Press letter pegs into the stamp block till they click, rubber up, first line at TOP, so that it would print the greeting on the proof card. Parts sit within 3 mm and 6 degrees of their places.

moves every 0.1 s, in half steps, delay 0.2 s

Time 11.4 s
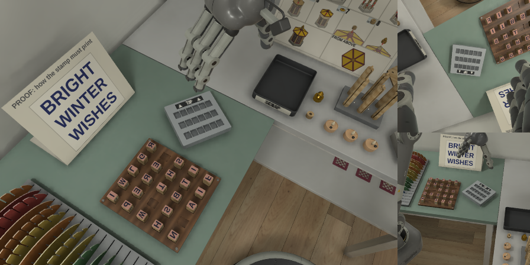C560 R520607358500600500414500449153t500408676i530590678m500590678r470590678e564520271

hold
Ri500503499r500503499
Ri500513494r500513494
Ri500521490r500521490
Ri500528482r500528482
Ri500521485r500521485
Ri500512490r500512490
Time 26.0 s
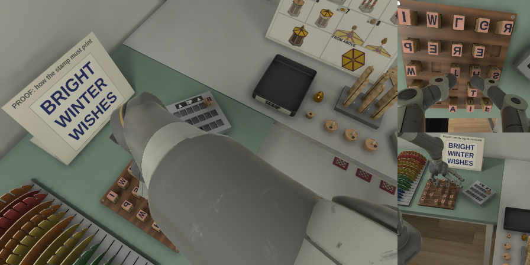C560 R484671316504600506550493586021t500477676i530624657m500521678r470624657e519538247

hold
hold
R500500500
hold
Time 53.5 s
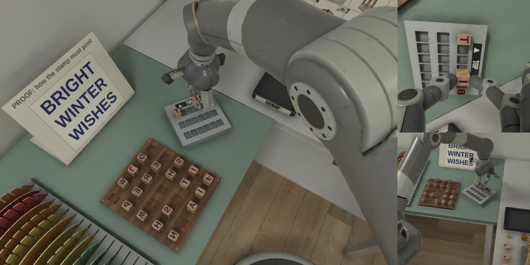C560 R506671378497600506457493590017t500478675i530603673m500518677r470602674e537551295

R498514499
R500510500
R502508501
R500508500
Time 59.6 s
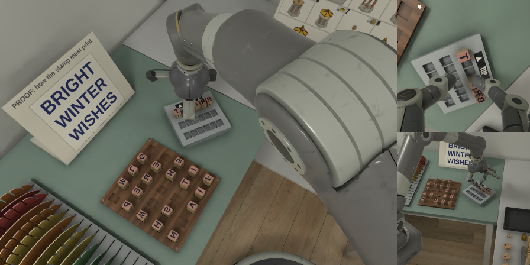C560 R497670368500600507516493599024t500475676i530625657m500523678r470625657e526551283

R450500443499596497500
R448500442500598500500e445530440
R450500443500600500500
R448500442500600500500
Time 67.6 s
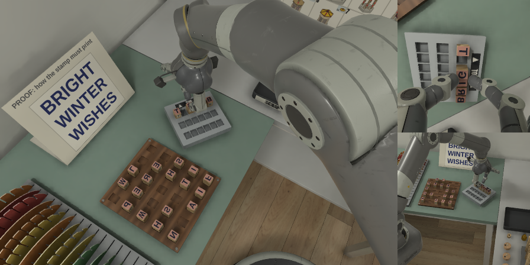C560 R501671376497600506457493590012t500482676i530625656m500516678r470625657e535551293

Rt500505500m500494500
Rt500506500m500494500
Rt500503499m500495498
Rt500512495i500497503m500483492r500496503
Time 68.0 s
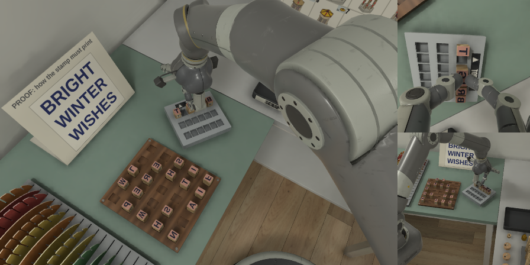C560 R501671376497600506457493590000t500487676i530625657m500510678r470625657e535551293

R500504500t500522489i500494505m500469482r500493506
R500508500t500528484i500492507m500460474r500493506
R500512500i500492506r500492506
R500514500t500526485i500492506r500492506
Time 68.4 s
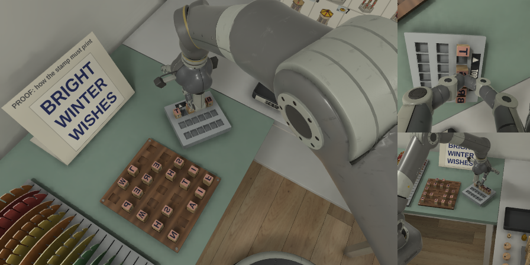C560 R501672376497600506457493590000t500491675i530619662m500508677r470618662e534551293

R500518500i500492506r500492506
R500522500i500492505r500492505
Ri500492505r500492505
Ri500493504r500492505
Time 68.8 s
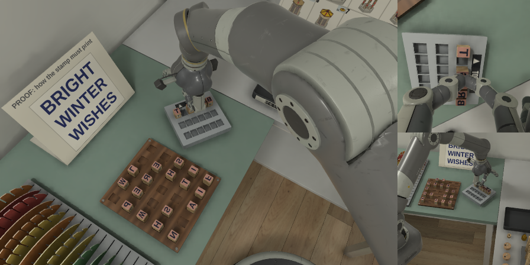C560 R501673376497600506457493590000t500492675i530611668m500508677r470610668e534552294

Ri500492504r500492505
Ri500493504r500493504
R500510500t500525486m500461475r500496502
R500500500t500515491i500504498m500472483r500505497
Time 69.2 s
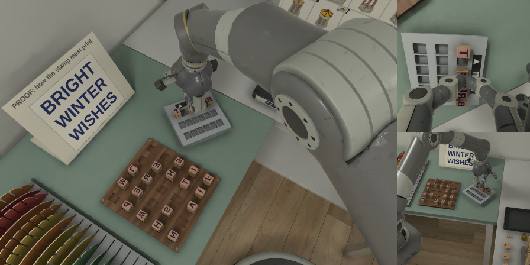C560 R501673376497600506457493590000t500492675i530601673m500508677r470601674e534552294

R499488497t500497498i500516490m500496495r500515491
R496480485500498500500t500485501i500516490m500513500r500516490
R493482468500494500500t500485501i500516489m500516501r500515490
R487490440500488500500t500487502i500513490r500511492
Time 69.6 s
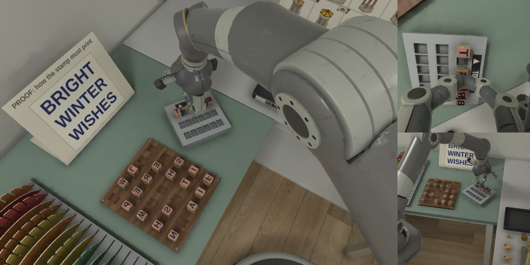C560 R501671375497600506456493590000t500488674i530612667m500509676r470611668e535550292

R481496415500484500500r500510492
R479496401500480500500
R479498397498480499500
R479500397498480499500
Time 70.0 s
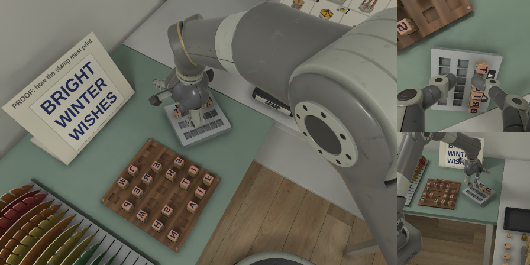C560 R497670358496600506446492584024t500476676i530623659m500523678r470623659e535541283

R478500398498480499500
R479500397498480499500
R479500397498480499500
R478500398498480499500
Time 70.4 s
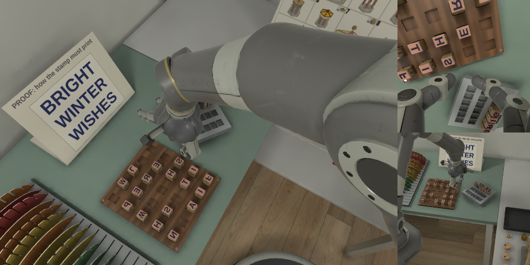C560 R493670335495600505434493575025t500475676i530623658m500523678r470624657e536533272

R478500398500480500500e500478449
R477500396500480500500
R479498397498480499500
R479502401498480499500
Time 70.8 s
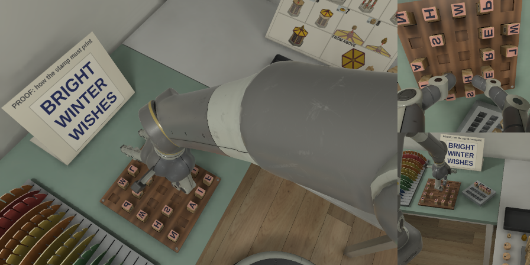C560 R487670312494600505423492563025t500475676i530623658m500523678r470624657e537528260

R480504408498482499500
R487510431498488499500
R491514460500492500500
R495516482
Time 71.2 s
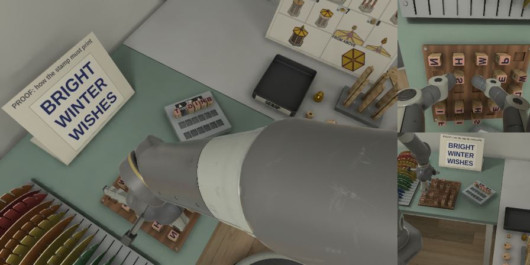C560 R483671292494600504415493553025t500475676i530623658m500523678r470624657e537525253

R498512495
R500506500
hold
hold
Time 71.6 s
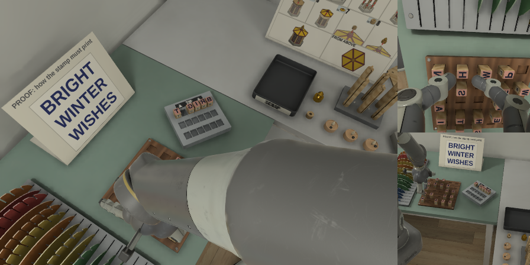C560 R483673290494600504415493552025t500475676i530623658m500523678r470624657e536526252

hold
R502514501
R501526503500498500500
R499526502
R500518500
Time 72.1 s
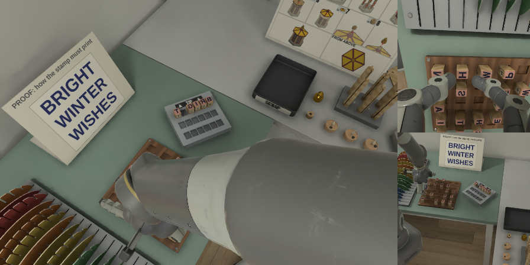C560 R483676290494600503415493551025t500475676i530623658m500523678r470625657e534528254

R501512498
R500508500
hold
hold
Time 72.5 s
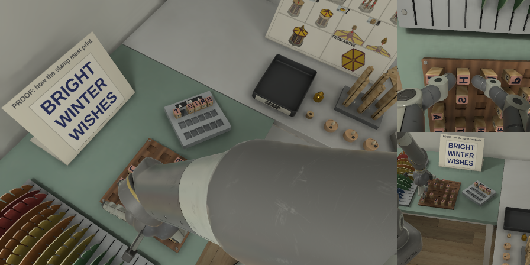C560 R483679290494600503414493551025t500475676i530623658m500523678r470625657e532529255

Rt500503500m500497500
Rt500504499i500501499m500496499
Rt500512496i500498501m500483494r500497503
Rt500502500i500501499m500498500r500500499
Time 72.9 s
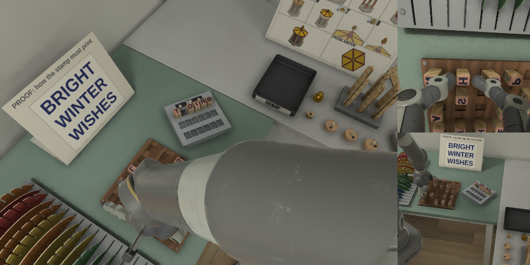C560 R483680290494600503414493551023t500476676i530623658m500522678r470625657e532529255

Rt500507498i500499500m500490497r500498502
Rt500513495i500498501m500482493r500494505
R500498500t500515494i500494504m500478491r500492506
R500490500t500514495i500494505m500480492r500492506
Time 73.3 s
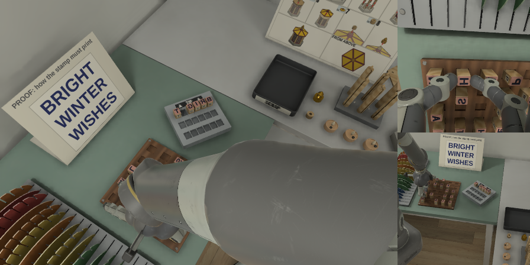C560 R483680290494600503414493551018t500478676i530619662m500520677r470623658e532529255

R500478500t500512496i500496503m500482493r500492506
R502458501t500511496i500498501m500483494r500492505
R502444501m500484494r500492505
R503450512500504500500t500510497i500498501m500485495r500492505
